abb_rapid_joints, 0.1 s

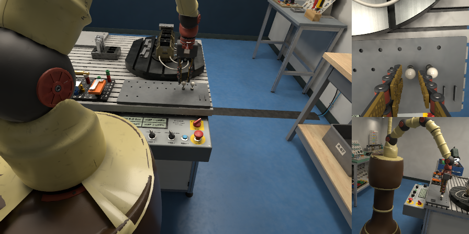R joints 36 44 21 76 1 38 -23, 577 -394 983, 1 0 -100, -23 -97 0, 29. Torso joints 415. Base. Camera -250 -154 1505, 72 -18 -67, -21 -98 4
MoveAbsJ [36.0,44.0,21.5,75.9,0.6,38.0,-23.3], vmax, fine, tool0;
g_MoveTo 29.5;
Set_torso [414.6];
Set_base [0.0,0.0,0.0];

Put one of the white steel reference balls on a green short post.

MoveAbsJ [35.9,45.0,21.8,75.5,0.6,37.3,-23.3], vmax, fine, tool0;
Set_base [-0.1,-0.1,0.0];
